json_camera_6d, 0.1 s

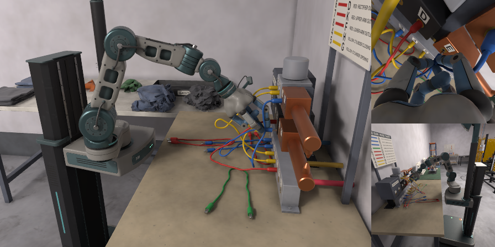R 251 14 1081, 67 72 21, -12 38 -92, 3, tips 0 -12 158, 24 0 159, 0 10 157, 23 0 98. Base. Camera 601, -2 -93 -38
{"arm": {"position": [0.251, 0.014, 1.081], "rotation": [0.735, -0.589, -0.335, -0.117, 0.377, -0.919], "gripper": 0.003, "thumb": [0.000, -0.012, 0.158], "index": [0.024, 0.000, 0.159], "middle": [0.000, 0.010, 0.157], "ring": [0.023, 0.000, 0.098]}, "base": [0.000, 0.000, 0.000]}

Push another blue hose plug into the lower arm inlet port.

{"arm": {"position": [0.251, 0.011, 1.081], "rotation": [0.731, -0.592, -0.340, -0.117, 0.382, -0.917], "gripper": 0.000, "thumb": [0.000, 0.002, 0.151], "index": [0.023, 0.000, 0.159], "middle": [0.000, -0.001, 0.151], "ring": [0.023, 0.000, 0.099]}, "base": [0.000, 0.000, 0.000]}
